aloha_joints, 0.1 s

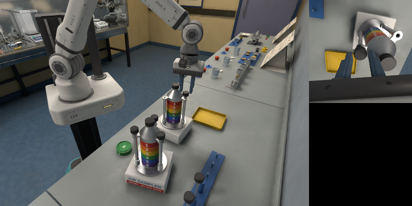R joints -47 26 102 0 53 98, 415 387 253, 0 0 -100, -77 -64 0, 30. Torso joints 556. Base. Camera 895 -47 613, -72 42 -56, 51 86 0
[-0.827, 0.449, 1.772, 0.005, 0.922, 1.704, 0.27, 0.556, 0.000, 0.000, 0.000]

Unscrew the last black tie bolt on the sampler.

[-0.828, 0.451, 1.775, 0.005, 0.914, 2.263, 0.27, 0.556, 0.000, 0.000, 0.000]
